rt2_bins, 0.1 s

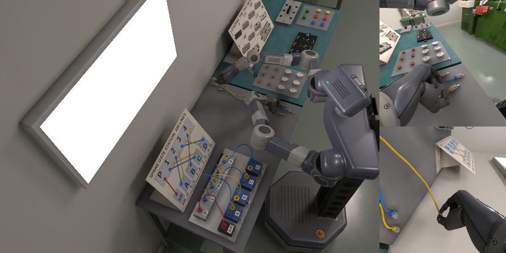R 594 -403 140, 78 -24 -57, 31 95 2, 0, tips 15 37 124, 16 58 125, 7 44 66, -10 42 58, -22 41 53. L 255 -291 36, -45 15 -88, 31 95 0, 9, tips 18 -30 107, 18 -64 108, 6 -43 74, -10 -40 66, -21 -39 60. Base. Camera 416 885 1633, 16 -53 -83, -98 -14 -11

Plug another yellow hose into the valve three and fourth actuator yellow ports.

0 128 128 132 128 128 128 255 128 128 128 128 128 128 128 128 128 128 128 128 128 128 128 128 128 128 128 128 128 232 128 128 128 128 128 128 128 128 128 128 128 128 128 128 128 128 128 128
